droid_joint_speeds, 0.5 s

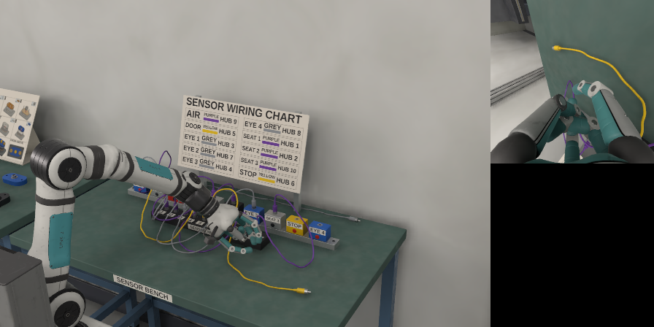R joints 14 5 118 -57 41 -19, 551 -263 110, 29 -64 -71, 75 62 -25, 25, tips 0 23 109, 14 -4 146, -16 -18 82, -9 12 146, -23 -7 146. Torso joints 514. Base. Camera -739 -1058 1034, 78 48 -40, 52 -85 -3

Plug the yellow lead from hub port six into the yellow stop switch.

[0.09, 0.38, -0.14, -0.23, 0.27, -0.38, 0.83, 0.000, 0.000, 0.000, 0.000, 0.000, 0.000, 0.000, 0.000, 0.000, 0.000, 0.000, 0.000, 0.000, 0.000, 0.000, 0.000, 0.000, 0.000, 0.000]
